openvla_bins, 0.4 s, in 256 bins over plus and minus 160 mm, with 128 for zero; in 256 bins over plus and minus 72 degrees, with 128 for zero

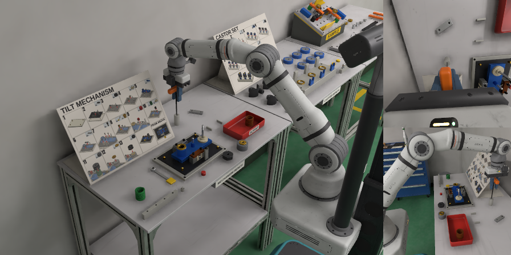R -62 -127 1841, -1 82 57, 73 39 -55, 17. Camera 1081, 0 -82 -57

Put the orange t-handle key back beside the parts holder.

128 133 132 128 128 128 0
